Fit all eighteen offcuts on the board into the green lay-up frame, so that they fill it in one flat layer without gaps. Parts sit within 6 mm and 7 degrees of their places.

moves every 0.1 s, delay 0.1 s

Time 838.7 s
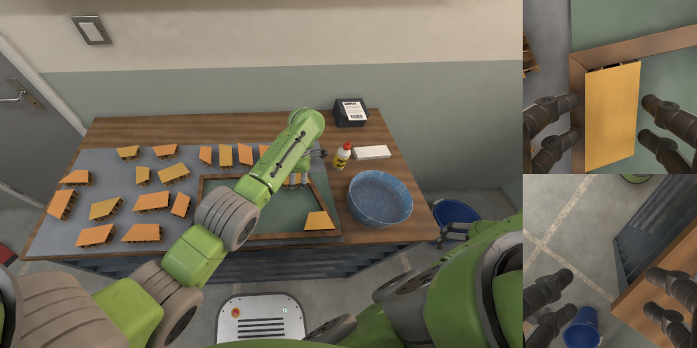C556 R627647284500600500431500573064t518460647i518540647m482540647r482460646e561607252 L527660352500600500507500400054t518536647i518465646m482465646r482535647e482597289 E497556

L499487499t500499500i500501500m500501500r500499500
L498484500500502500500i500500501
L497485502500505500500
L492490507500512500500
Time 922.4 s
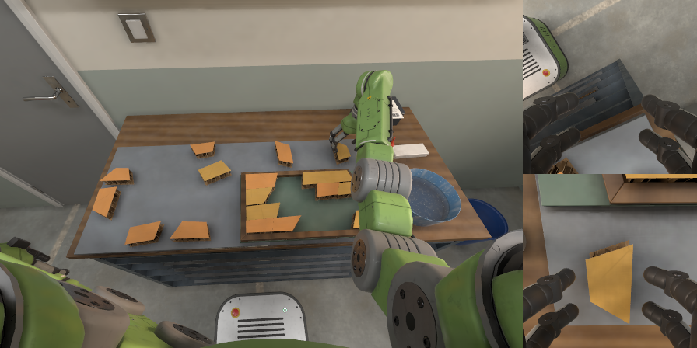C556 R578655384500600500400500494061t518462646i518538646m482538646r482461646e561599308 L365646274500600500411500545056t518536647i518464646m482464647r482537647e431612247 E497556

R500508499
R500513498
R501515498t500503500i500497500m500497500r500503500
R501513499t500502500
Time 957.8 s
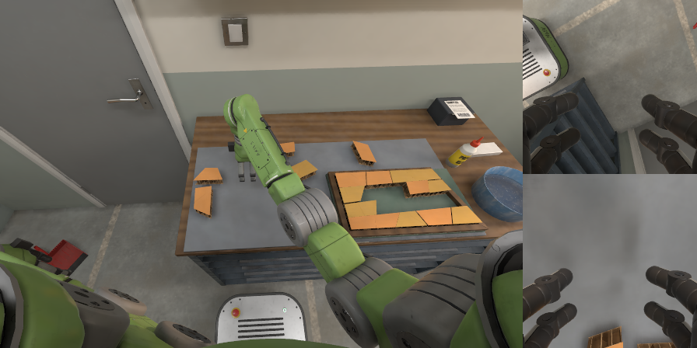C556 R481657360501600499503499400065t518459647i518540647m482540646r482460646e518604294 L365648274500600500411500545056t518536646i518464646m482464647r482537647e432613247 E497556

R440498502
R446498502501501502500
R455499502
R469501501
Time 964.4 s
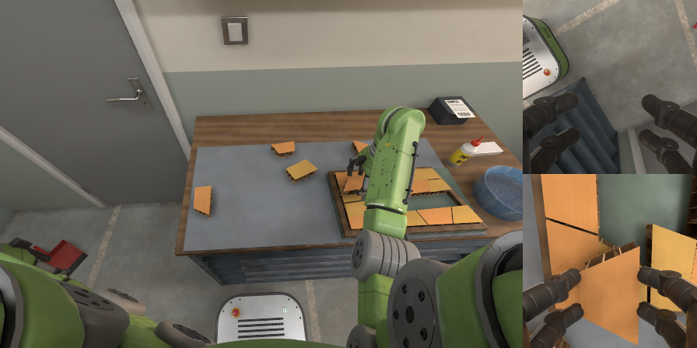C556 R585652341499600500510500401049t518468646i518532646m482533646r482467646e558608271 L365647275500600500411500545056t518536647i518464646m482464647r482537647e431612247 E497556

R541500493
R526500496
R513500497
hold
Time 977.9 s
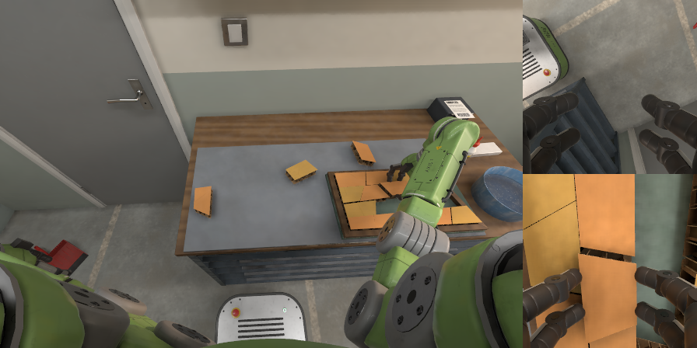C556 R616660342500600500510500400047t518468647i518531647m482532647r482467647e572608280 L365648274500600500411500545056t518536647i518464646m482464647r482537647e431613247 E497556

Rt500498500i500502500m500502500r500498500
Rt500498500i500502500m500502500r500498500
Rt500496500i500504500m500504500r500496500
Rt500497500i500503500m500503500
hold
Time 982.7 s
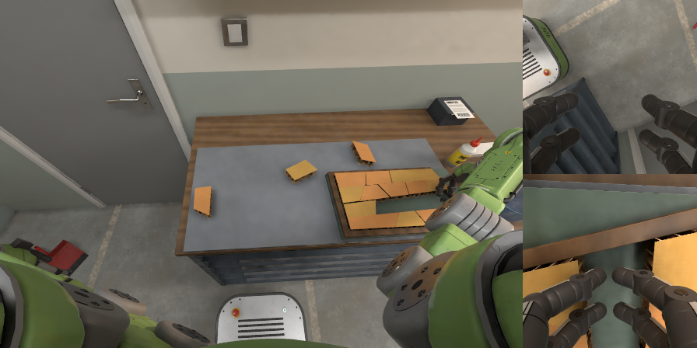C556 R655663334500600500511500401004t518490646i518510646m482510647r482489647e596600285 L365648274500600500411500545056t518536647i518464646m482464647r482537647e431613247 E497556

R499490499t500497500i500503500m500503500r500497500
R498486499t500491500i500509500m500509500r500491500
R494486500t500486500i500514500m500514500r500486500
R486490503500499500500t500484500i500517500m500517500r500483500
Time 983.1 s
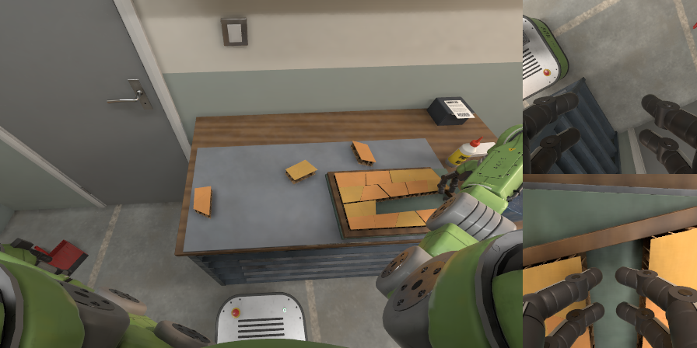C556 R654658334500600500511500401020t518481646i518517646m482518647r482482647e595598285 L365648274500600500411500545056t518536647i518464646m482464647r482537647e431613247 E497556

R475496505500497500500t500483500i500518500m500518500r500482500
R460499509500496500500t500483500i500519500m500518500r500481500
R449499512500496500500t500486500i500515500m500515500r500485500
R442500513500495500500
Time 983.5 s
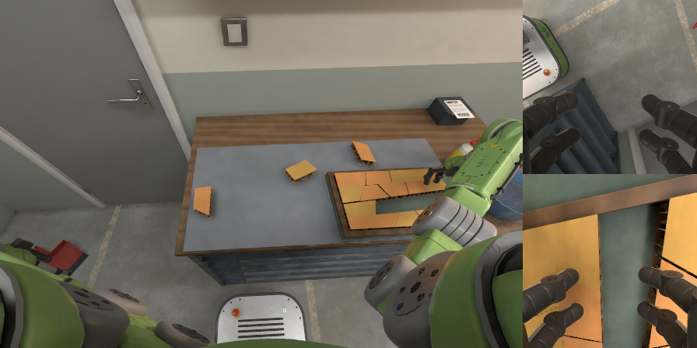C556 R639657338501600501516500401063t518460647i518539647m482539647r482461647e585603283 L365648274500600500411500545056t518536646i518464646m482464647r482537647e431613247 E497556

R439500514499494501500
R437500515499494501500
R437499515500495501500
R438500514500495501500
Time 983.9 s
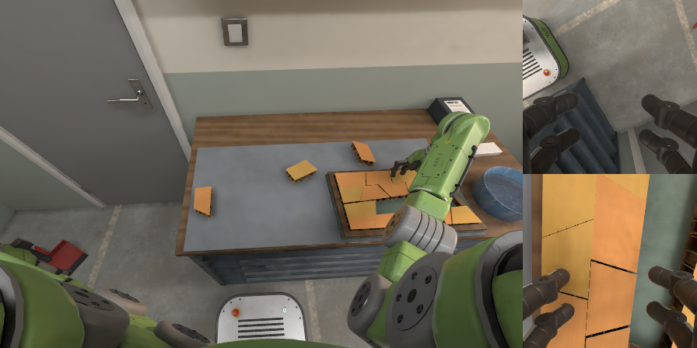C556 R614657345501600500524500403070t518457646i518543647m482543647r482457647e571607281 L365648274500600500411500545056t518536646i518464646m482464647r482537647e431613247 E497556

R438500514500494501500
R438500515500494501500
R438500515500494501500
R438500515500495501500
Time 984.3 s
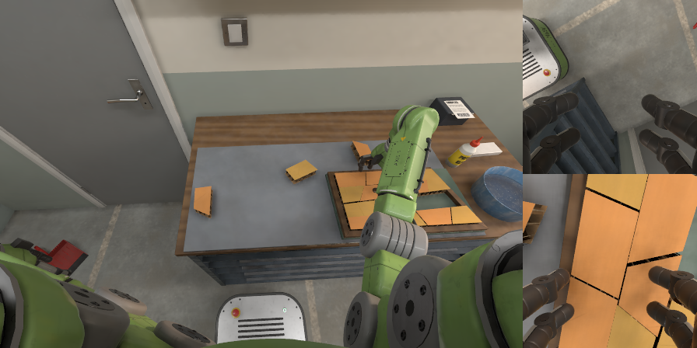C556 R588657351501600500532500405070t518457646i518543647m482543647r482457647e561609281 L365648274500600500411500545056t518536646i518464646m482464647r482537647e431613247 E497556

R438500515500495501500
R438499514500494501500
R438499514500494501500
R439500514500495501500
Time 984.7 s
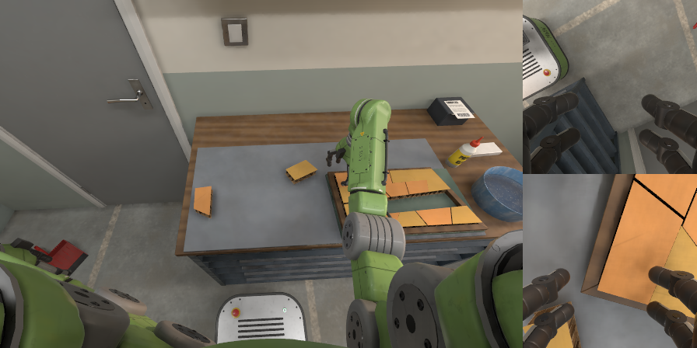C556 R562657358501600500540500408070t518457646i518543647m482543647r482457647e552610283 L365648274500600500411500545056t518536646i518464646m482464647r482537647e431613247 E497556

R441500514500495501500
R448499512500495501500
R456499510501496501500
R470502507501497501500
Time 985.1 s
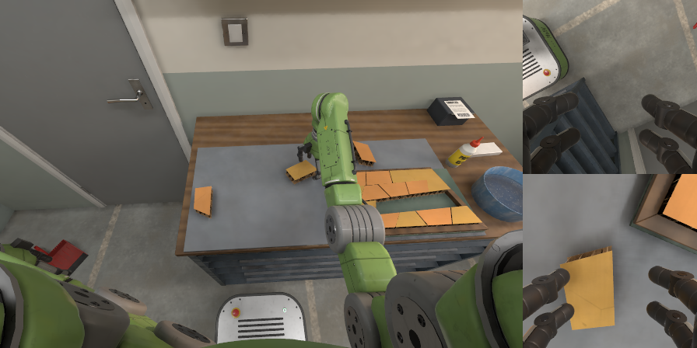C556 R540657364501600500546499411070t518457646i518543647m482543647r482457647e544609288 L365648274500600500411500545056t518536646i518464646m482464647r482537647e431613247 E497556

R483504504
R493505501500499501500
R499505500
R501503499
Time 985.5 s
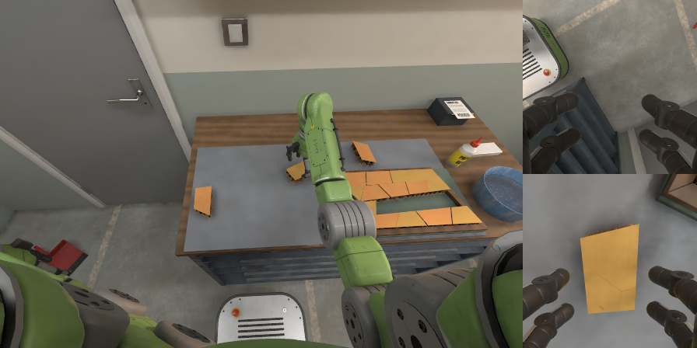C556 R535659365500600500547499412070t518457646i518543647m482543647r482457647e542610290 L365648274500600500411500545056t518536646i518464646m482464647r482537647e431613247 E497556

hold
hold
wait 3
R502499499
hold
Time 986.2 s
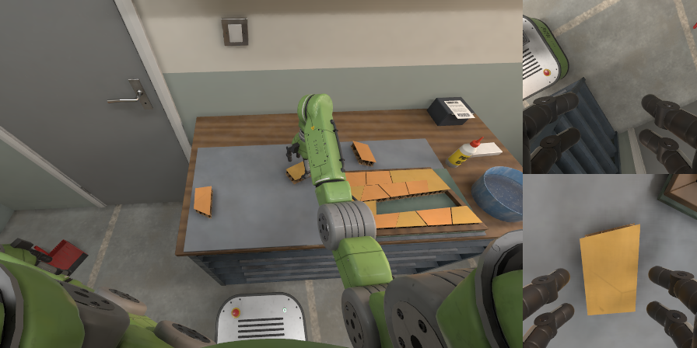C556 R535660365500600500547500412070t518457646i518543647m482543647r482457647e543610289 L365648274500600500411500545056t518536646i518464646m482464647r482537647e431613247 E497556

hold
hold
R501504498
R501508498
R501512498
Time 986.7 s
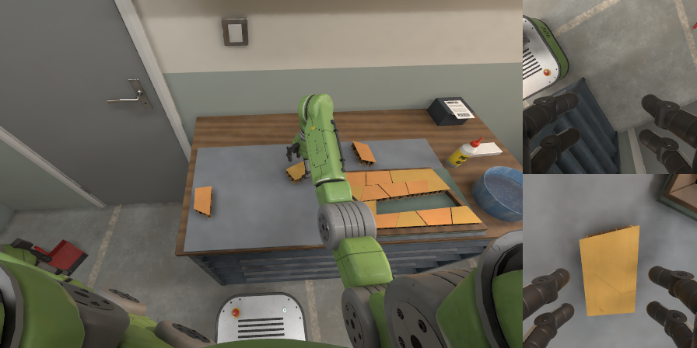C556 R535661365500600500547500412070t518457646i518543647m482543647r482457647e543611289 L365648274500600500411500545056t518536646i518464646m482464647r482537647e431613247 E497556

R500513499t500503500i500497500m500497500r500503500
R500512499i500496500m500496500r500504500
R501508500t500507499i500490499m500490499r500510499
Rt500501500i500499500m500499500r500501500
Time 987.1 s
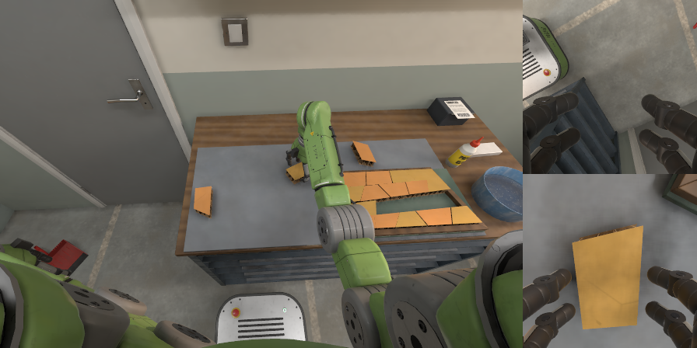C556 R535666365500600500547500412065t518459646i518540647m482540647r482460647e543613289 L365648274500600500411500545056t518536646i518464646m482464647r482537647e431613247 E497556

Rt500500501i500501500m500501500r500499500
hold
Rt500505500i500495500m500495500r500505500
Ri500495500m500495500r500505500
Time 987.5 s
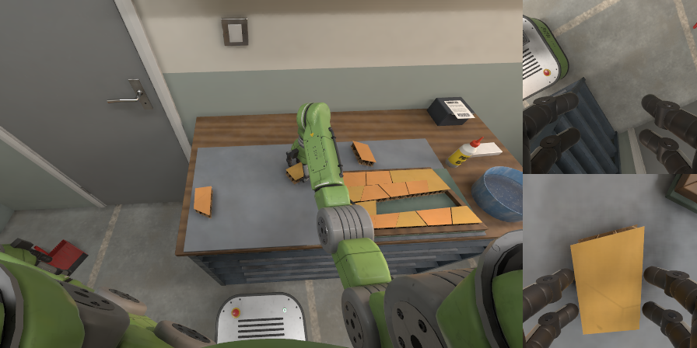C556 R535667365500600500547500412062t518460647i518539646m482539647r482461647e543614289 L365648274500600500411500545056t518536646i518464646m482464647r482537647e431613247 E497556

R501500499t500505499i500495500m500495500r500505500
Rt500501500i500499500m500499500r500501500
Rt500505499i500493499m500494499r500506499
Rt500508499i500488498m500488498r500512498
Rt500511498i500485497m500485497r500515497
hold
Ri500486498r500513498
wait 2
R500493499
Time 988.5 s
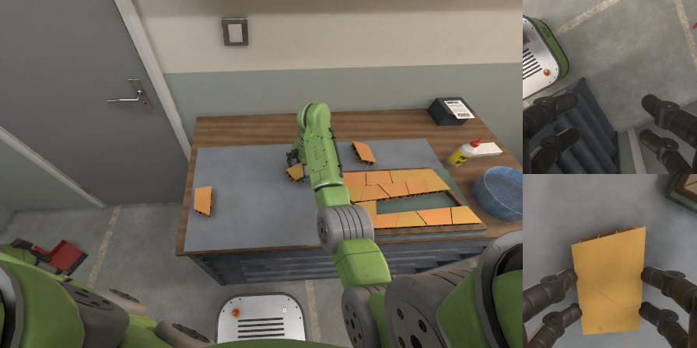C556 R535667365500600500547500412054t518465647i518535646m482535646r482465646e543614289 L365648274500600500411500545056t518536646i518464646m482464647r482537647e431613247 E497556

R500485499
R501473499
R503466498
R509471497500501500500
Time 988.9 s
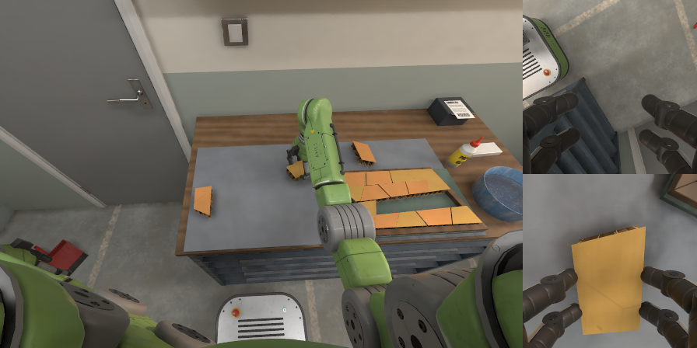C556 R535659365500600500547500412054t518465647i518535646m482535646r482465646e543609289 L365648274500600500411500545056t518536646i518464646m482464647r482537647e431613247 E497556

R517484494500502500500
R531494490499503500500
R545498487500504500500
R556500484500505500500
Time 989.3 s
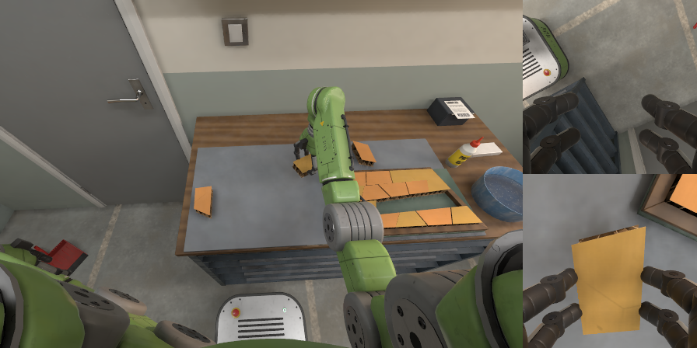C556 R545653362500600500544500410054t518465647i518535646m482535646r482465646e547608286 L365648274500600500411500545056t518536646i518464646m482464647r482537647e431613247 E497556

R562500482500506500500
R564499482499506500500
R564500482499506499500
R564500482499506499500
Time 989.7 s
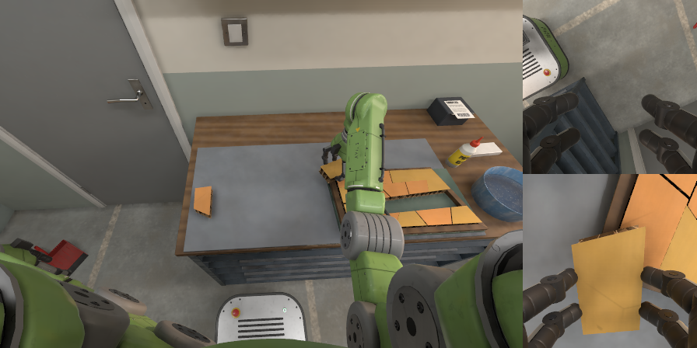C556 R567653356499600500538501407054t518465647i518535646m482535646r482466646e554608282 L365648274500600500411500545056t518536646i518464646m482464647r482537647e431613247 E497556

R564500482500506499500
R564499482500506499500
R564500481500506499500
R564500481500506499500
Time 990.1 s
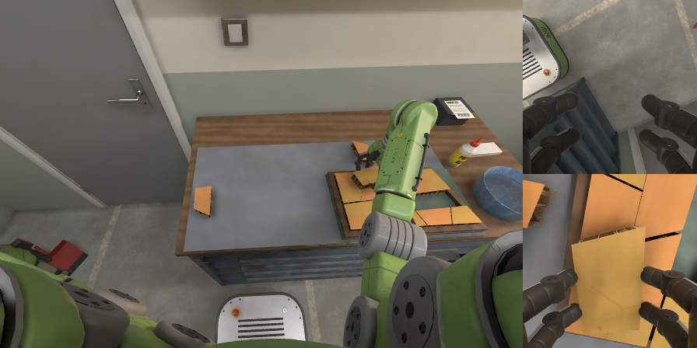C556 R596653347500600500528500404054t518465647i518535646m482535646r482465646e565607280 L365648274500600500411500545056t518536647i518464646m482464647r482537647e431613247 E497556

R564499482500506499500
R564499482500506500500
R564499482500506499500
R562499482500505499500
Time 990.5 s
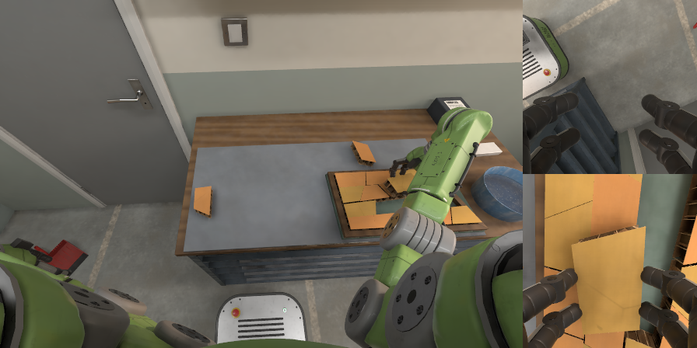C556 R623653340499600500520500402054t518465647i518535646m482535646r482465646e578604281 L365648274500600500411500545056t518536647i518464646m482464647r482537647e431613247 E497556

R559499483500505499500
R550499485500505499500
R539499489501504499500
R524499493
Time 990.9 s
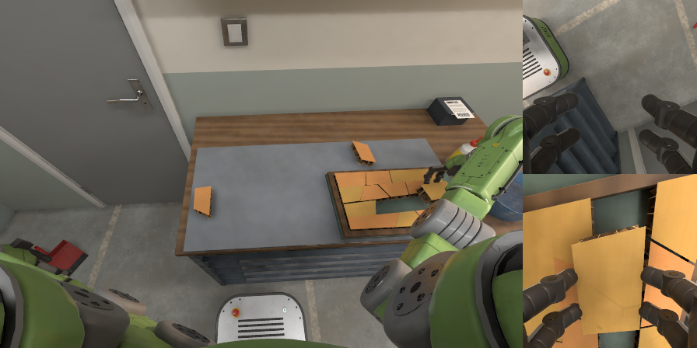C556 R644653334499600499514500401054t518465647i518535646m482535646r482465646e588600282 L365648274500600500411500545056t518536646i518464646m482464647r482537647e431613247 E497556

R511498496500501498500
hold
R500498500
hold
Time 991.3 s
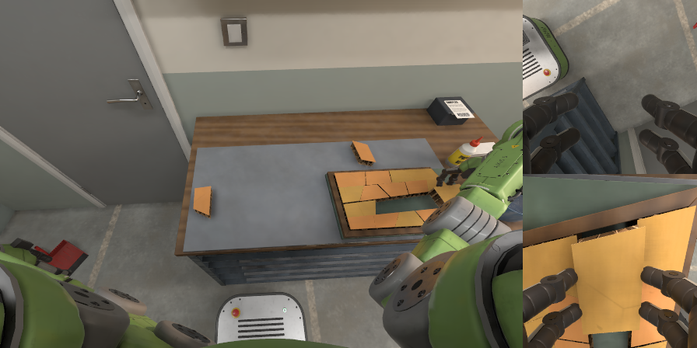C556 R651653332500600500511500401054t518465647i518535646m482535646r482465646e592599283 L365648274500600500411500545056t518536647i518464646m482464647r482537647e431613247 E497556

hold
hold
R499499499
R499501499
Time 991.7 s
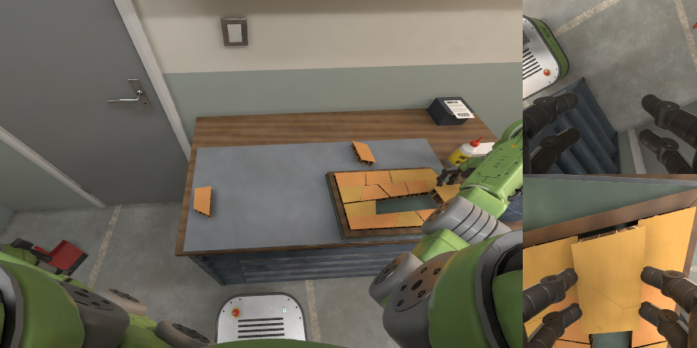C556 R651653332500600500511500401054t518465647i518535646m482535646r482465646e592599283 L365648274500600500411500545056t518536646i518464646m482464647r482537647e431613247 E497556

R498503500
R498508500501501500500
R499514499
R500516498
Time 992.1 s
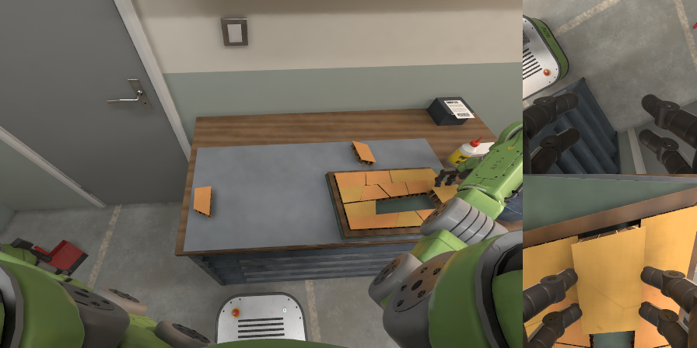C556 R651656332500600500511500401054t518465647i518535646m482535646r482465646e592601282 L365648274500600500411500545056t518536647i518464646m482464647r482537647e431613247 E497556

R503512499500500500500
R503507500
R502503499
R501501499t500505499i500493499m500493499r500507499
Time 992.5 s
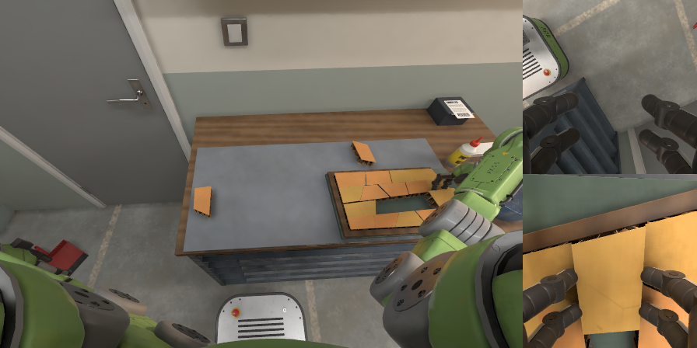C556 R652660332500600500511500401054t518465647i518535646m482535646r482465646e593602283 L365648274500600500411500545056t518536647i518464646m482464647r482537647e431613247 E497556

R500500499t500501500i500500501m500499500r500500501
Rt500499500i500501500m500501500r500499500
Rt500498500i500502500m500502500r500498500
Rt500498500i500502500m500502500r500498500
Rt500497500i500503500m500503500r500497500
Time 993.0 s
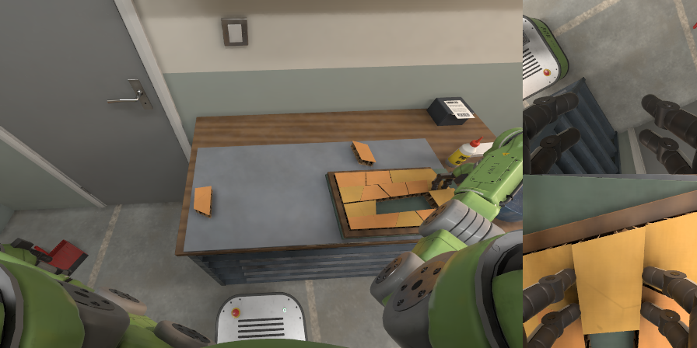C556 R652660332500600500511500401058t518463647i518537647m482537646r482464647e593602283 L365648274500600500411500545056t518536646i518464646m482464647r482537647e431613247 E497556

Rt500497500i500505500m500505500r500494500
Ri500506500m500504500r500494500
Ri500506500r500494500
Rt500499500m500502500
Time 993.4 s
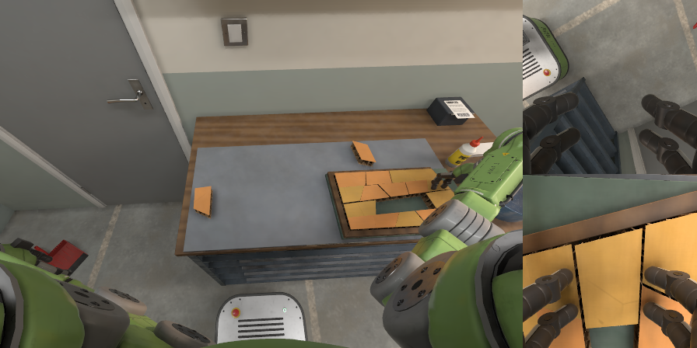C556 R652660332500600500511500401065t518460647i518541646m482540646r482459646e593602283 L365648274500600500411500545056t518536646i518464646m482464647r482537647e431613247 E497556

hold
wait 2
R500496499m500502501
R499493499t500501500i500498500m500500501r500502500
R498490501500502500500t500504500i500494500m500494500r500505500
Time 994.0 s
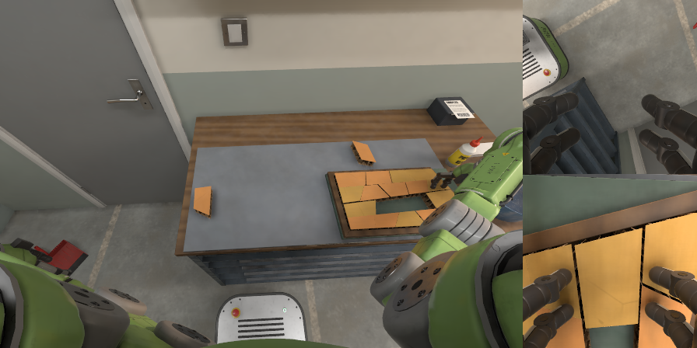C556 R652660332500600500511500401069t518459647i518543646m482542646r482457646e593602283 L365648274500600500411500545056t518536647i518464646m482464647r482537647e431613247 E497556

R495491504500504500500t500507499i500489499m500488498r500511499
R488494511500510500500t500501500i500499500m500499500r500501500
R479498520500518500500t500497500r500499500
R469499531500526500500
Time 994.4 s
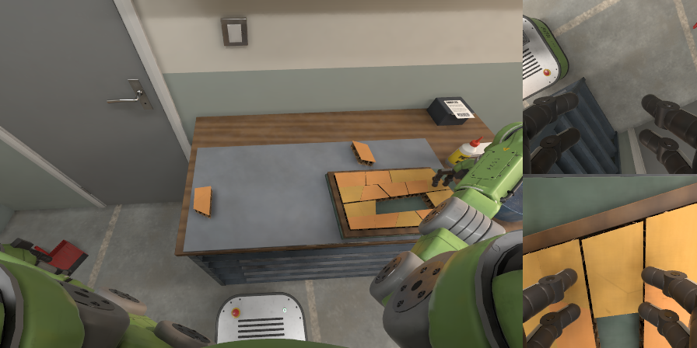C556 R649657336500600500500500400058t518463646i518537646m482536646r482463646e591602285 L365648275500600500411500545056t518536646i518464646m482464647r482537647e431613247 E497556

R462499539500533500500t500498500
R457499543500537500500
R455499545500539500500
R455499545501539500500
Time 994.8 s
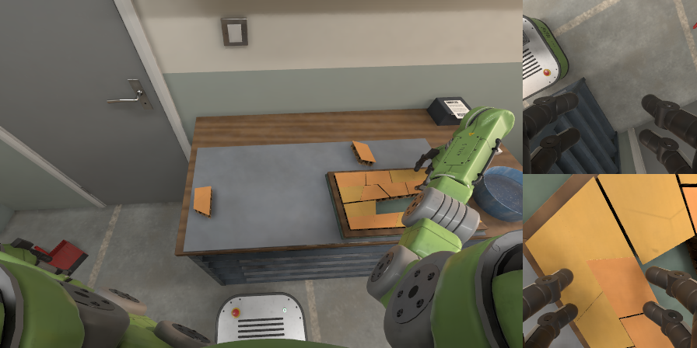C556 R635657350500600500460500408064t518460646i518540646m482539647r482461646e586603291 L365648274500600500411500545056t518536646i518464646m482464647r482537647e431613247 E497556

R455499545501539500500
R456499544501539500500
R457498544501539500500e485486530
R461499539501535501500
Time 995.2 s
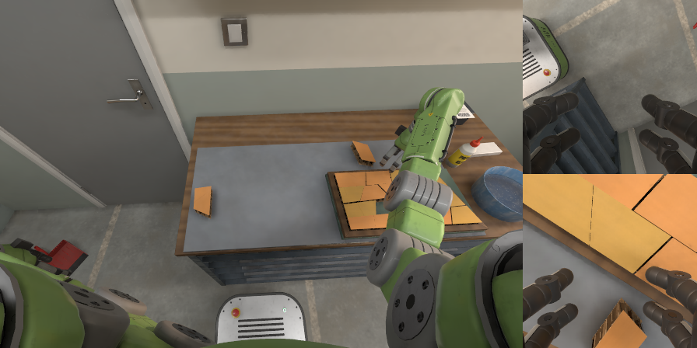C556 R615657372501600499413500450064t518460646i518540646m482540647r482461646e578601306 L365648274500600500411500545056t518536647i518464646m482464647r482537647e431613247 E497556

R467499533501529500500
R477501522501521500500
R486502513501513500500
R495505504
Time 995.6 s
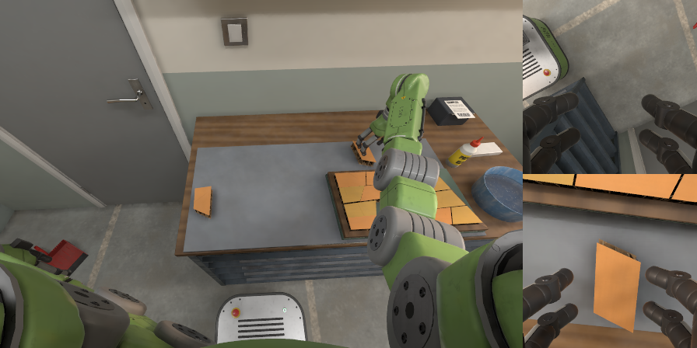C556 R603658384500600499401500486064t518460646i518540646m482540647r482461646e574596313 L365648274500600500411500545056t518536647i518464646m482464647r482537647e431613247 E497556

R499505501
hold
R500500499501500500500
hold
